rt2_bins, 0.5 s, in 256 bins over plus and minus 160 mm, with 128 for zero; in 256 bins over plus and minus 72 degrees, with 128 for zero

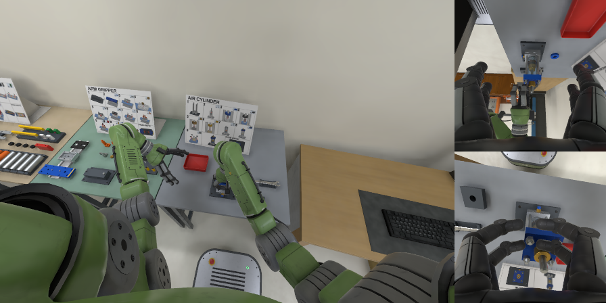R 418 56 150, 0 0 -100, -16 99 0, 15, tips 18 -16 130, 18 16 131, -18 16 131, -18 -16 130. L 449 281 201, 0 -65 -76, 100 0 0, 126, tips 18 74 147, 18 -74 147, -18 -74 147, -18 74 147. Base. Camera 105 12 847, 58 8 -81, 14 -99 0

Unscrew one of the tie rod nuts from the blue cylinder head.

0 127 129 128 128 128 119 243 128 132 128 128 124 128 128 123 128 128 132 128 128 128 128 128 128 128 0 128 128 128 128 128 128 128 128 128 128 128 128 128 128 128
